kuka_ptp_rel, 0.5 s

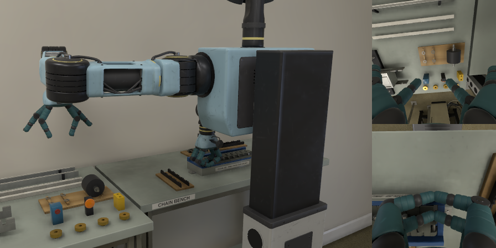R joints 68 27 -99 117 64 -82 3, 313 -33 30, 0 0 -100, 0 100 0, 0, tips 19 -5 108, 19 5 108, -19 5 108, -19 -5 108. L joints 89 96 -82 108 -88 97 -83, 369 475 222, 0 0 -100, -11 -99 0, 112, tips 19 92 115, 19 -92 115, -19 -32 131, -19 31 132. Torso joints 764. Base. Camera -739 708 483, 83 -51 -22, -52 -85 1

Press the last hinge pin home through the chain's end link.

R: PTP_REL {A1 -0.35, A2 0.24, A3 -0.52, A4 2.97, A5 -1.35, A6 -0.85, A7 2.63}
L: PTP_REL {A1 0.09, A2 0.58, A3 0.08, A4 0.57, A5 0.09, A6 0.00, A7 0.00}
